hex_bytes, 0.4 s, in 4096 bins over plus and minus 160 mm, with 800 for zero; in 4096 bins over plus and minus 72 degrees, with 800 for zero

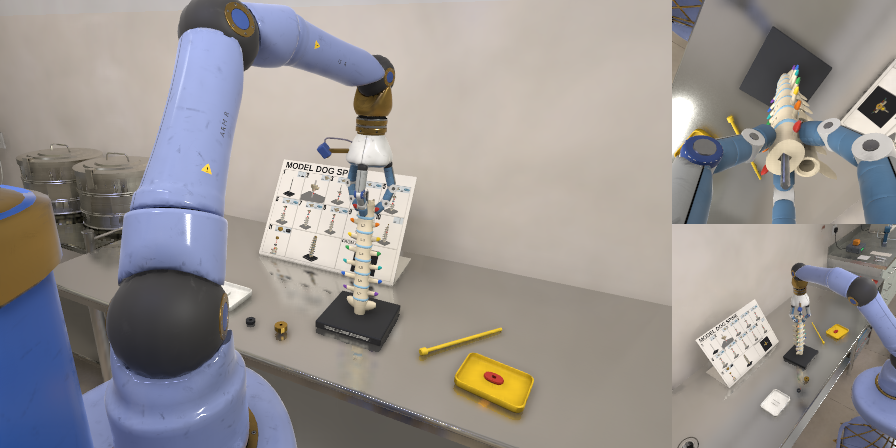R 70 256 791, 0 100 0, 37 0 93, 24, tips 0 -16 147, 19 10 146, -19 11 146. Base. Camera 525, 1 35 94, 100 -4 0

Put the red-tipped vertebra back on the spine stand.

802800809800800800CC180076C83387484B82877586C839800800800
